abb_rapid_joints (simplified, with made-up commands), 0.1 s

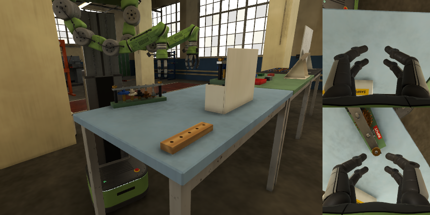R joints -57 29 27 57 120 148 25, 377 253 1018, 0 0 -100, -88 48 0, 43, tips 18 -29 146, 18 29 146, -18 29 147, -18 -29 147. L joints 65 -13 82 45 118 151 -22, 263 585 1044, 1 0 -100, -26 97 0, 38, tips 18 27 147, 18 -27 146, -18 -27 147, -18 27 147. Torso joints 809. Base. Camera 1320 -308 1118, -83 48 -27, 51 86 -3
T_ROB_R: MoveAbsJ [-56.6,28.9,27.3,56.7,119.7,148.2,25.1], v10, fine, tool0;
T_ROB_R: g_MoveTo 42.5;
T_ROB_R: Set_thumb [18.5,-29.0,146.4];
T_ROB_R: Set_index [18.4,29.5,146.4];
T_ROB_R: Set_middle [-18.4,28.6,146.7];
T_ROB_R: Set_ring [-18.4,-28.8,146.5];
T_ROB_L: MoveAbsJ [65.0,-13.2,82.5,44.7,117.9,150.8,-22.4], v10, fine, tool0;
T_ROB_L: g_MoveTo 37.8;
T_ROB_L: Set_thumb [18.3,26.7,146.5];
T_ROB_L: Set_index [18.4,-27.2,146.4];
T_ROB_L: Set_middle [-18.4,-27.0,146.8];
T_ROB_L: Set_ring [-18.4,26.7,146.5];
Set_torso [809.4];
Set_base [0.0,0.0,0.0];

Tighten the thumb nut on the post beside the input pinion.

T_ROB_R: MoveAbsJ [-55.2,26.4,33.8,54.8,114.8,154.1,18.8], v300, fine, tool0;
T_ROB_R: g_MoveTo 42.1;
T_ROB_R: Set_thumb [18.5,-28.6,146.4];
T_ROB_R: Set_index [18.4,29.2,146.3];
T_ROB_R: Set_middle [-18.4,28.7,146.6];
T_ROB_R: Set_ring [-18.4,-28.9,146.5];
T_ROB_L: MoveAbsJ [65.0,-13.2,82.5,44.8,117.9,150.8,-22.3], v10, fine, tool0;
T_ROB_L: Set_index [18.4,-26.7,146.3];
T_ROB_L: Set_middle [-18.4,-26.5,146.7];
T_ROB_L: Set_ring [-18.4,27.1,146.5];
Set_base [0.0,0.1,0.0];
